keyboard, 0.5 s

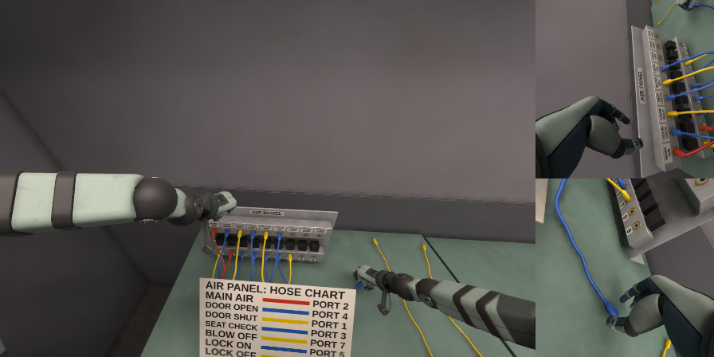R 369 744 339, 11 99 9, -53 -1 85, 17, tips 13 19 105, 13 60 105, 5 37 62, -8 34 55. L -132 392 371, -28 88 38, -71 7 -70, 17, tips 12 -19 105, 13 -60 105, 5 -36 62, -8 -34 55. Base. Camera 1594, 0 58 82, 100 0 0

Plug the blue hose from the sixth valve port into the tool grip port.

R> f4 e1
